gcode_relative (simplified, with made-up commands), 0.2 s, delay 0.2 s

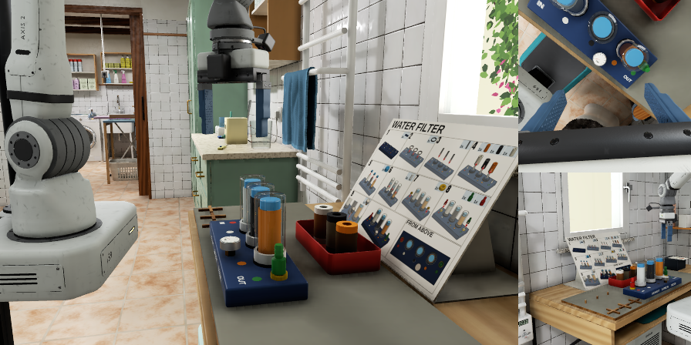R 408 -106 265, 0 0 -100, 81 -59 0, 100. Base. Camera 421 -761 309, 4 98 -18, 100 -4 0

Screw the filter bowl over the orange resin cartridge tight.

G91 G1 X0.0 Y0.0 Z0.0 A0.0 B0.0 C0.0 S109.9
